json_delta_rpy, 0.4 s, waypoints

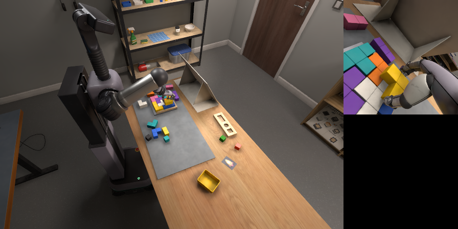R 396 133 901, 0 1 -100, 98 20 1, 54, tips 12 6 104, 20 72 105, 5 72 105, -9 36 47. Base. Camera 280 -789 1820, 10 64 -76, 99 -17 -1

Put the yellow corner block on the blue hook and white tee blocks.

{"arm": {"position": {"x": 0.0, "y": -0.3, "z": -3.8}, "rotation": {"roll": 0.0, "pitch": -0.1, "yaw": 0.0}, "grip": 0.71, "thumb": {"thumb_x": 0.0, "thumb_y": -2.3, "thumb_z": -0.1}, "index": {"index_x": 0.2, "index_y": 2.8, "index_z": 0.0}, "middle": {"middle_x": 0.1, "middle_y": 2.3, "middle_z": 0.1}, "ring": {"ring_x": 0.0, "ring_y": 0.1, "ring_z": 0.0}}, "base": {"forward": -0.1, "left": -0.1, "turn_left": 0.0}}
